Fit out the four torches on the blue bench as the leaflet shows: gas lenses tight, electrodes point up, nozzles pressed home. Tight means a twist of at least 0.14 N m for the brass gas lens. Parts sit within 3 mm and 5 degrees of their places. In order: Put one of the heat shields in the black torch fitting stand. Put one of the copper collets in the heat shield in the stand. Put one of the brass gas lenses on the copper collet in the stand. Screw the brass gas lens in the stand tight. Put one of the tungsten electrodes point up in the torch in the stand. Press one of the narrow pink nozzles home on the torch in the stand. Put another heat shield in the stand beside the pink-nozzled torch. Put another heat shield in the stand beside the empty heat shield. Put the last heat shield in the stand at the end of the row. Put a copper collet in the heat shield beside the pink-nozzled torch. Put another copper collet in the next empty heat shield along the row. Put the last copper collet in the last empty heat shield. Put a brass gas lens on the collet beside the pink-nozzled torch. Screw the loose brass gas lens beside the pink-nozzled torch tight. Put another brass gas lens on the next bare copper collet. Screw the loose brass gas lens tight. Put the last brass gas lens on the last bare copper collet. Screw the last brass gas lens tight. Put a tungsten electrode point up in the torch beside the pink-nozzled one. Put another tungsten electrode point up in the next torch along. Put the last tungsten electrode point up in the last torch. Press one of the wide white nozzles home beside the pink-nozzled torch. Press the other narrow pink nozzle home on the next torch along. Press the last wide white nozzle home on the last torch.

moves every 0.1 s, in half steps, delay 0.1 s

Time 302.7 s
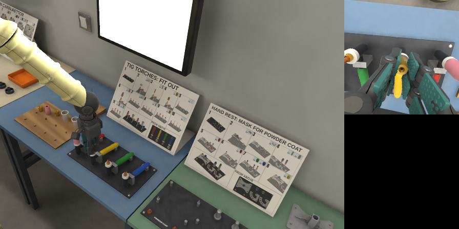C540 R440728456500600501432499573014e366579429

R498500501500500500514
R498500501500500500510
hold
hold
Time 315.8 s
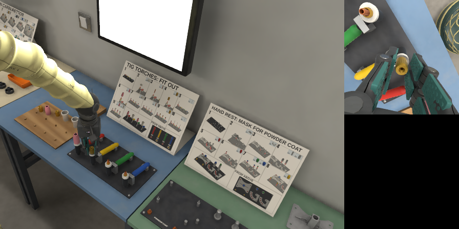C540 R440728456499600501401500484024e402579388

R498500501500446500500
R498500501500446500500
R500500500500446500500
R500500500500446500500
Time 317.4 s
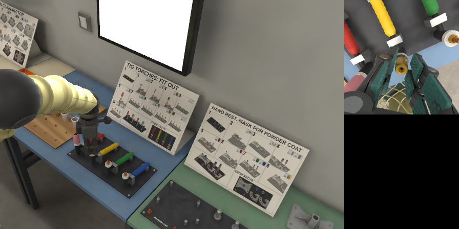C540 R440728456499600499526499404024e429596363

R500500500500446500500
R500500500500446500500
R498498501500448500500
R498500501500448500500
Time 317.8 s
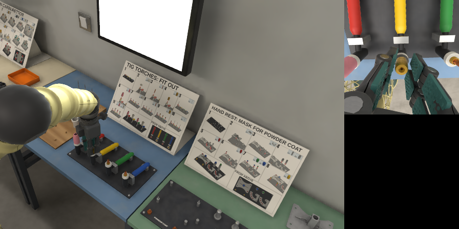C540 R440728456499600499563499423024e435601359

R500500500500446500500
R500500500500446500500
R500500500500458500500
R499500503500480500500
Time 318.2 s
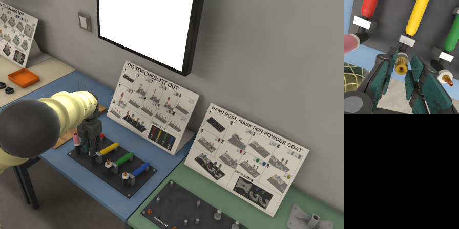C540 R440728456500600499589499453024e439607355

hold
hold
R499498498
hold
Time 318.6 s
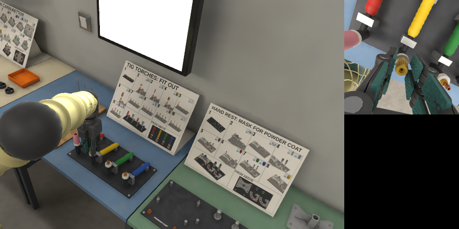C540 R440728456500600498591499458024e440608355

hold
R498500501
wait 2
R498500501500500500476
hold
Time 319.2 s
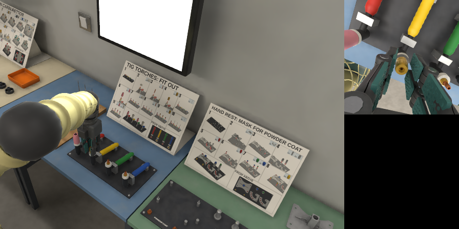C540 R440728456500600498591499458024e440608355

hold
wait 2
R500498500
hold
hold
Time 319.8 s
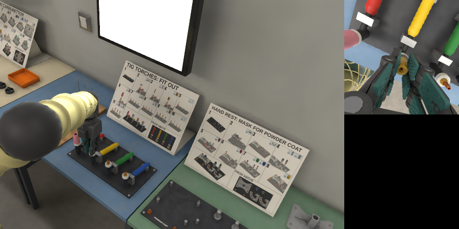C540 R440728456500600498591500458014e440608355

hold
hold
hold
hold
hold
R498498501
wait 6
R498498501500518500500
R498498501500548500500
R498498501500570500500
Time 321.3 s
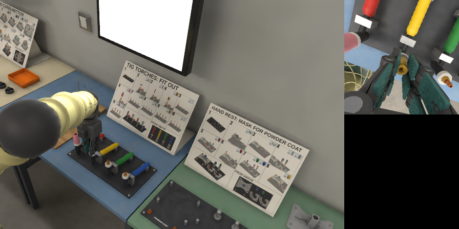C540 R440728456500600499586500449014e439607355

R498498501500576500500
R498498501498572501500
R498498501498568501500
R498498501497566499500
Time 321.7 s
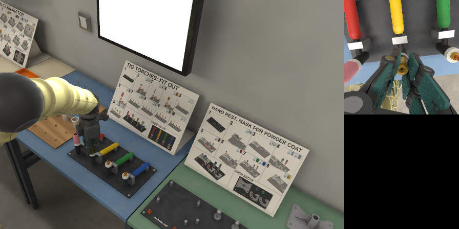C540 R440728456498600499546500411014e430597362

R498498501497566499500
R498498501499564498500
R498498501500566500500
R498498501498566501500
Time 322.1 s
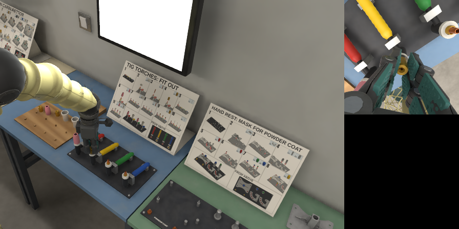C540 R440728456498600500497500400014e420588371

R498498501497566499500
R498498501497568499500
R498498501498568501500
R498498501498568501500
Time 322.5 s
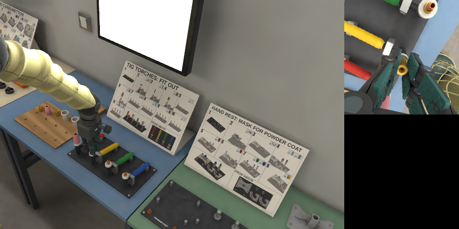C540 R440728456498600501448500415014e409582382

R498498501498568501500
R498498501497568499500
R498498501497570499500
R498498501498568501500
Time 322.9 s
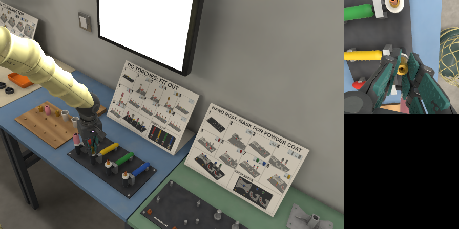C540 R440728456499600501412500453014e398578393

R498498501498568501500
R498498501498568501500
R498498501498568501500
R498498501498566501500
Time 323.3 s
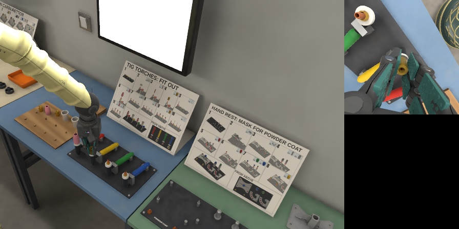C540 R440728456499600502400499504014e387576404

R498498501498566501500
R498498501498566501500
R498498501498564501500
R498498501498562501500
